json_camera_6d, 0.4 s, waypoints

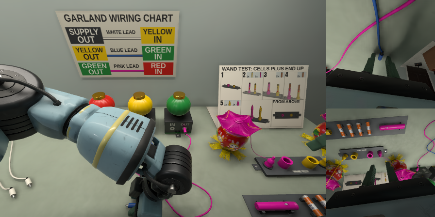R 379 85 313, -5 64 77, -98 10 -15, 30. L -81 269 369, -50 71 50, -1 57 -82, 30. Base. Camera 1272, 0 -82 -58
{"right": {"position": [0.379, 0.085, 0.313], "rotation": [0.169, 0.761, -0.627, -0.984, 0.099, -0.145], "gripper": 0.030}, "left": {"position": [-0.081, 0.269, 0.369], "rotation": [0.866, 0.412, 0.283, -0.006, 0.574, -0.819], "gripper": 0.030}, "base": [0.000, 0.000, 0.000]}

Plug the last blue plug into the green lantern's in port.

{"right": {"position": [0.380, 0.085, 0.313], "rotation": [0.169, 0.761, -0.627, -0.984, 0.099, -0.145], "gripper": 0.030}, "left": {"position": [-0.081, 0.273, 0.372], "rotation": [0.867, 0.411, 0.281, -0.007, 0.575, -0.818], "gripper": 0.000}, "base": [0.000, 0.000, 0.000]}
